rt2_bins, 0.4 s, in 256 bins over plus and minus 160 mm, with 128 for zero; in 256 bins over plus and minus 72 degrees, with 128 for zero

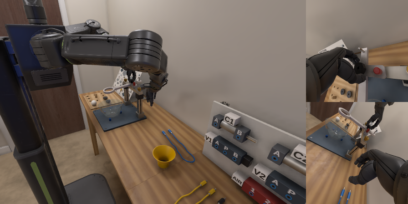R 475 -166 214, 0 0 -100, 27 96 0, 38, tips 12 14 105, 18 65 106, 4 64 106, -11 66 103, -23 67 92. L 517 148 250, -1 -1 -100, -83 -55 1, 42, tips 13 -12 104, 20 -67 105, 5 -67 105, -8 -34 55, -18 -33 50. Base. Camera 59 -813 590, 50 75 -44, 83 -55 2

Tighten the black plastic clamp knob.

0 128 127 128 128 128 128 133 128 128 128 128 128 128 128 128 128 128 128 128 128 128 128 128 128 129 128 127 147 121 128 128 128 128 128 128 128 128 128 128 128 128 128 128 128 128 128 128
